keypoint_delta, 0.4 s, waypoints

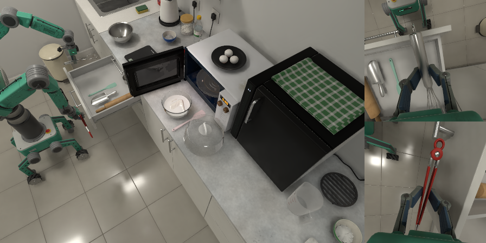R -735 1476 987, 13 95 28, 83 -25 49, 14. L -832 1325 1407, -15 98 -9, -55 0 84, 18. Base. Camera 1531, 0 84 54, 100 0 0

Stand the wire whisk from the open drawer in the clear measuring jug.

R516502510526492515503496501 L494464505511499464495497495 B500500500
